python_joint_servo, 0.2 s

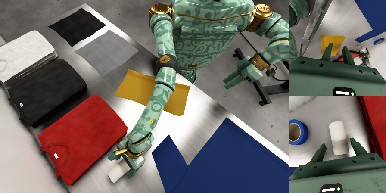R joints 105 -8 110 37 46 59 14, 756 -395 52, 40 -34 -85, -76 -64 -11, 78. L joints 99 41 -67 125 121 -92 1, 427 53 180, 17 -52 -84, 90 -26 34, 33. Torso joints 257. Camera 773 -309 727, -45 0 -89, -1 100 0
right.servo_j([1.829, -0.147, 1.926, 0.638, 0.810, 1.030, 0.247])
right.gripper.move(0.078)
left.servo_j([1.729, 0.721, -1.163, 2.186, 2.120, -1.599, 0.023])
left.gripper.move(0.033)
torso.move(0.257)

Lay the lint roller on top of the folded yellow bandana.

right.servo_j([1.773, -0.081, 1.896, 0.501, 0.796, 1.042, 0.319])
